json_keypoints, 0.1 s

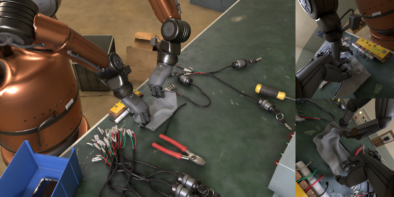R 466 128 16, -11 -2 -99, 99 10 -11, 24, tips 12 21 104, 18 58 106, 3 57 105, -11 58 102. L 484 212 80, 0 11 -99, -1 99 11, 0, tips 11 -33 105, 15 -44 106, 4 -42 106, -10 -38 102. Camera 933 -371 755, -47 55 -69, 79 61 -5
{"right": {"points": [478.4, 129.5, 135.0, 444.0, 125.5, 18.0, 487.5, 129.8, 13.3], "thumb": [12.3, 21.1, 104.1], "index": [17.7, 58.0, 105.5], "middle": [3.3, 57.3, 105.0], "ring": [-10.5, 58.2, 102.2]}, "left": {"points": [484.7, 198.6, 199.0, 484.3, 221.6, 80.8, 484.4, 201.7, 78.6], "thumb": [11.5, -32.6, 105.3], "index": [14.7, -43.9, 105.8], "middle": [3.8, -41.8, 105.9], "ring": [-10.1, -38.3, 101.8]}}

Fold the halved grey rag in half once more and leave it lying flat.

{"right": {"points": [478.7, 129.5, 133.3, 443.4, 125.3, 16.5, 488.0, 129.8, 11.6], "thumb": [12.4, 21.0, 104.1], "index": [18.3, 60.2, 105.7], "middle": [3.3, 57.5, 105.1], "ring": [-10.5, 58.5, 102.2]}, "left": {"points": [484.5, 186.1, 204.2, 484.4, 212.0, 86.6, 484.0, 192.2, 84.0], "thumb": [14.8, -53.9, 96.8], "index": [16.5, -29.7, 100.0], "middle": [4.1, -35.7, 102.8], "ring": [-10.0, -38.2, 101.7]}}
